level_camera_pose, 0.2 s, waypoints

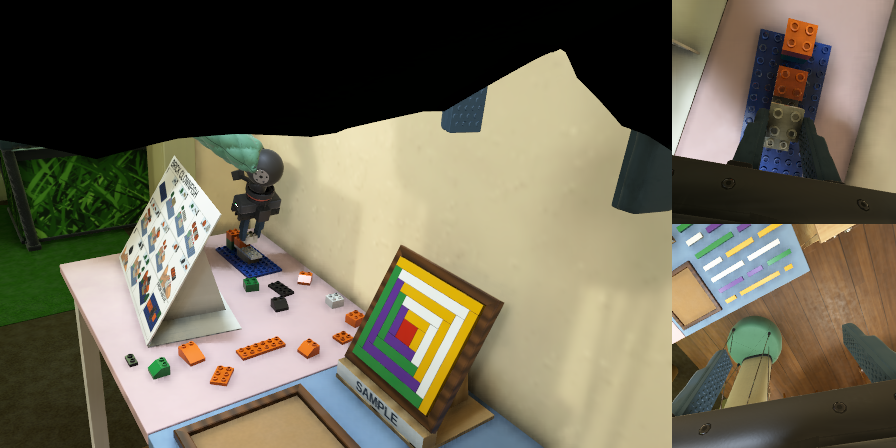R 93 54 249, 0 100 0, 35 0 -94, 110. L -183 591 1349, -20 94 27, 82 1 58, 30. Base. Camera 672, 2 38 93, 100 -6 0
R523513312500600500535500406110 L454648587480594527582501558030 B500500500

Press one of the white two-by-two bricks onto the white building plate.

R523514312500600500535500406110 L454651588480594528581500558000
